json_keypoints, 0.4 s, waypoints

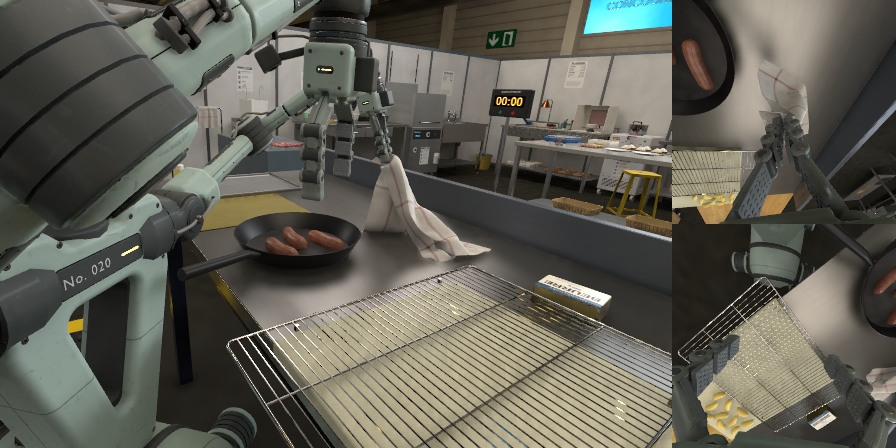R 410 66 1157, -2 3 -100, 7 100 3, 116. L 441 596 1126, 31 -3 -95, 33 94 8, 3. Camera 510 -400 1268, -18 93 -32, 98 20 5
{"right": {"points": [412.6, 62.2, 1277.2, 405.2, -1.8, 1155.2, 414.2, 133.8, 1159.4]}, "left": {"points": [404.1, 599.7, 1240.4, 444.8, 607.2, 1127.2, 437.2, 585.6, 1125.3]}}

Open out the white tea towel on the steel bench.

{"right": {"points": [455.1, 123.9, 1252.7, 423.5, 115.6, 1129.1, 461.4, 193.3, 1145.5]}, "left": {"points": [404.8, 600.2, 1240.2, 445.4, 608.8, 1126.9, 436.9, 584.8, 1124.9]}}
